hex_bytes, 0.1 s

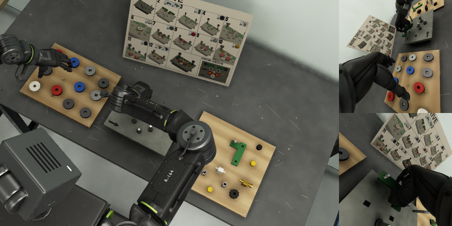R -2 1324 560, 9 99 -5, 48 1 87, 11, tips 14 24 90, 14 56 91, 5 38 53, -9 36 47, -18 35 42. L -283 1252 614, 0 100 0, -95 0 -30, 81, tips 13 10 103, 18 -89 104, 3 -90 105, -11 -90 102, -24 -88 86. Base. Camera 1396, 7 93 36, 100 -8 0

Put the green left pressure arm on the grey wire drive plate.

805800826800800800FFF800800800800800800800800800800800800800800800800800800800800800000800800800800800800800800800800800800800800800800800800
